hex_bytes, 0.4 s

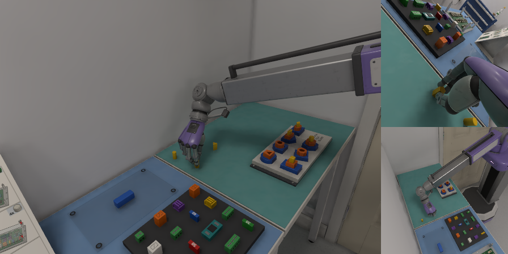R -10 500 686, 0 100 0, -47 0 -88, 7, tips 16 37 121, 24 61 122, 6 57 123, -8 30 73, -17 31 63. Base. Camera 1272, -3 47 88, 100 6 0

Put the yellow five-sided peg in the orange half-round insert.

80B7F97C6800800800FFF7F48167EF8008008008027EE7F48047EC7BF8087FD7DB800800800
